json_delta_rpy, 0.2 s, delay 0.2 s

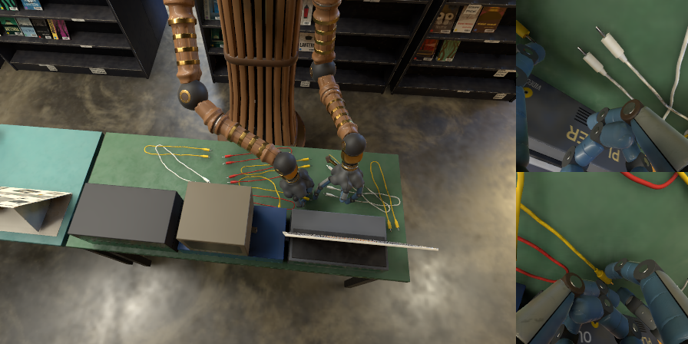R 637 240 825, 6 33 -94, 3 94 33, 0, tips 0 17 152, 19 0 179, 0 -24 111, -20 0 179. L 647 397 842, 41 4 -91, -91 13 -40, 0, tips 0 -14 159, 108 0 179, 0 24 113, -20 0 179. Base. Camera 1098 122 2061, -41 -6 -91, -9 100 -3

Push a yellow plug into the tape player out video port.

{"right": {"position": {"x": 0.1, "y": -1.2, "z": 0.3}, "rotation": {"roll": -0.7, "pitch": -0.4, "yaw": -2.8}}, "left": {"position": {"x": 7.0, "y": 9.6, "z": 0.9}, "rotation": {"roll": 1.9, "pitch": 2.9, "yaw": 0.4}}}
